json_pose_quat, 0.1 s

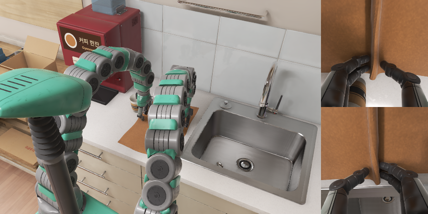R 643 8 927, 1 0 -100, 99 13 1, 20, tips 0 -19 145, 12 18 147, -12 18 146. L 616 211 927, 1 0 -100, -99 -13 -1, 21, tips 0 20 145, 12 -18 147, -12 -18 147. Camera -336 -496 1950, 65 42 -63, 55 -84 1
{"right": {"position": [0.643, 0.008, 0.927], "rotation": [0.003, 0.661, 0.751, 0.005], "gripper": 0.020, "thumb": [0.000, -0.019, 0.145], "index": [0.012, 0.018, 0.147], "middle": [-0.012, 0.018, 0.146]}, "left": {"position": [0.616, 0.211, 0.927], "rotation": [0.004, -0.751, 0.661, -0.004], "gripper": 0.021, "thumb": [0.000, 0.020, 0.145], "index": [0.012, -0.018, 0.147], "middle": [-0.012, -0.018, 0.147]}}

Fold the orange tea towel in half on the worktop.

{"right": {"position": [0.643, 0.008, 0.926], "rotation": [0.003, 0.661, 0.750, 0.006], "gripper": 0.012, "thumb": [0.000, -0.015, 0.145], "index": [0.012, 0.013, 0.147], "middle": [-0.012, 0.013, 0.146]}, "left": {"position": [0.616, 0.211, 0.926], "gripper": 0.013, "thumb": [0.000, 0.016, 0.145], "index": [0.012, -0.013, 0.147], "middle": [-0.012, -0.013, 0.147]}}
